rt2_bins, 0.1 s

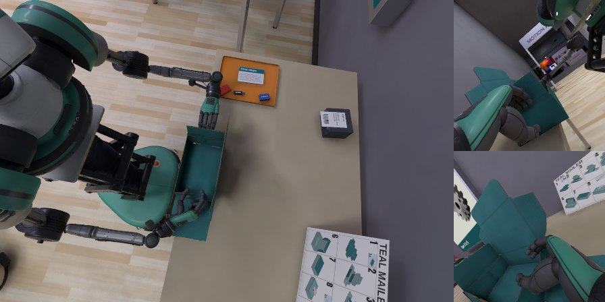R 436 -86 855, 5 97 -25, 98 0 19, 43, tips 22 20 124, 23 78 125, 7 78 125, -10 41 65, -21 39 58. L 416 191 853, -1 -72 -69, 0 69 -72, 45, tips 15 -19 124, 21 -78 125, 4 -79 126, -12 -81 122, -28 -83 109. Base. Camera 538 -208 1756, -1 33 -94, 98 17 5

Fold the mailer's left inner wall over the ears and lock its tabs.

0 128 128 128 128 128 128 130 128 128 128 128 128 128 128 128 128 128 128 128 128 128 128 128 121 135 132 128 128 118 128 128 128 128 128 128 128 128 128 128 128 128 128 128 128 128 128 128
